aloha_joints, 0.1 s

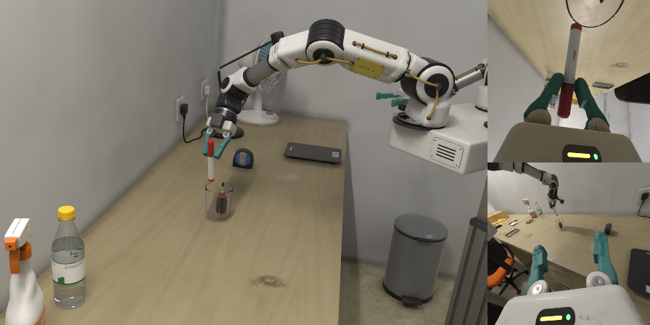R joints 76 77 57 118 28 48 42, 413 -109 301, 21 98 -7, 98 -21 2, 72. L joints 63 69 41 75 95 -71 -53, 400 577 208, -30 51 -81, -86 -51 0, 16. Torso joints 776. Camera -746 1291 691, 76 -55 -35, -56 -83 8
[1.092, 1.197, 0.711, 1.311, 1.660, -1.248, -0.933, 0.23, 1.332, 1.343, 0.990, 2.061, 0.495, 0.830, 0.740, 1.00, 0.776]

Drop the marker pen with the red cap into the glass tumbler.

[1.059, 1.257, 0.690, 1.274, 1.641, -1.232, -0.904, 0.00, 1.330, 1.343, 0.990, 2.059, 0.495, 0.831, 0.741, 1.00, 0.776]
